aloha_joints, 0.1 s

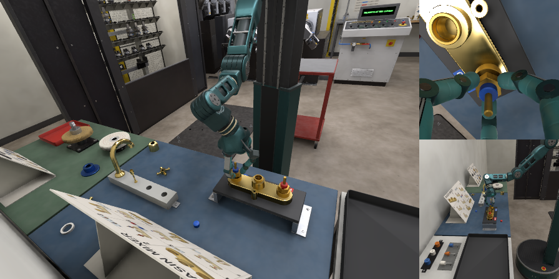R joints -28 39 52 38 -105 73, 476 280 119, 0 0 -100, 76 -64 0, 24, tips 0 -21 152, 17 10 152, -18 10 152. Torso joints 845. Base. Camera 820 645 568, -49 -69 -54, -77 63 -10
[-0.481, 0.686, 0.915, 0.662, -1.838, 1.282, 0.17, 0.000, -0.021, 0.152, 0.017, 0.010, 0.152, -0.018, 0.010, 0.152, 0.845, 0.000, 0.000, 0.000]

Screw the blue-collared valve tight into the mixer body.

[-0.470, 0.547, 1.172, 0.694, -1.620, 1.738, 0.06, 0.000, -0.012, 0.148, 0.008, 0.004, 0.147, -0.008, 0.004, 0.147, 0.845, 0.000, 0.000, 0.000]
